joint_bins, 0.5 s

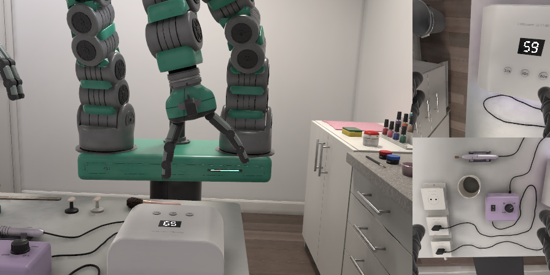R joints 18 7 -3 18 5 29 -103, 572 -351 328, 0 0 -100, 6 100 0, 126, tips 0 -75 146, 12 74 147, -12 74 147. L joints -12 9 -14 21 11 24 106, 558 56 200, 2 25 -97, -6 -97 -25, 126, tips 0 75 146, 12 -74 147, -12 -74 147. Camera 1324 9 397, -98 6 -19, 6 100 3

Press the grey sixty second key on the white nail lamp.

128 128 128 128 128 128 128 255 128 128 128 128 128 128 128 128 128 138 126 132 124 121 134 118 255 128 128 128 128 128 128 128 128 128
